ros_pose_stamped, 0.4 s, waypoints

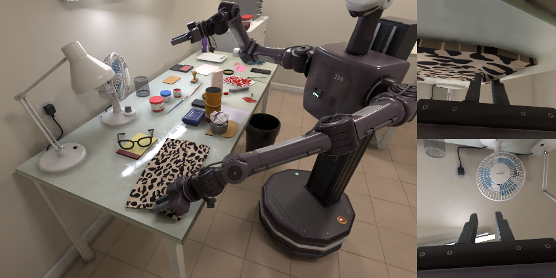R 616 -448 355, 87 -35 -34, 37 93 0, 30. L 849 118 18, 70 -36 -61, 45 89 -2, 18. Camera 878 604 631, -30 -74 -60, -93 37 1
right_pose: {position: {x: 0.6158, y: -0.4477, z: 0.3549}, orientation: {x: 0.156, y: 0.803, z: -0.108, w: 0.564}}
right_gripper: {position: 0.0303}
left_pose: {position: {x: 0.8494, y: 0.1181, z: 0.0176}, orientation: {x: 0.202, y: 0.875, z: -0.110, w: 0.427}}
left_gripper: {position: 0.0177}

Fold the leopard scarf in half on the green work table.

right_pose: {position: {x: 0.6163, y: -0.4478, z: 0.3549}, orientation: {x: 0.154, y: 0.805, z: -0.108, w: 0.562}}
left_pose: {position: {x: 0.8445, y: 0.1115, z: 0.0256}, orientation: {x: 0.221, y: 0.866, z: -0.073, w: 0.442}}
left_gripper: {position: 0.0039}
